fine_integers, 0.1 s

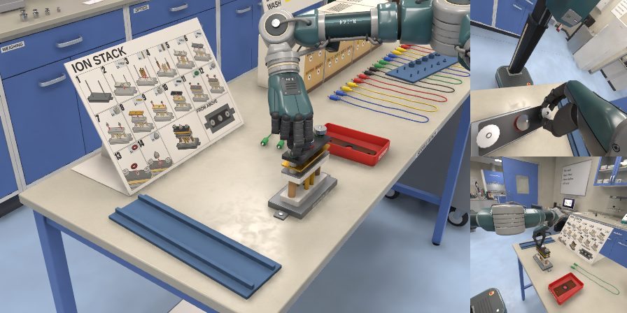R 454 -324 144, 0 -1 -100, -59 81 0, 17, tips 10 29 124, 25 59 125, 6 62 126, -10 43 56, -22 41 51. Base. Camera 167 529 636, 38 -78 -50, -90 -44 0
45393,-32384,14368,9768,-29839,77,1655,1037,2898,12398,2459,5893,12526,621,6213,12554,-1000,4326,5572,-2171,4147,5098,0,0,0

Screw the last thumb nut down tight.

45532,-32297,14415,2127,-31387,-14,147,2054,5088,11703,2249,5116,12251,584,5097,12074,-1013,4356,5544,-2103,4061,5178,6,5,2
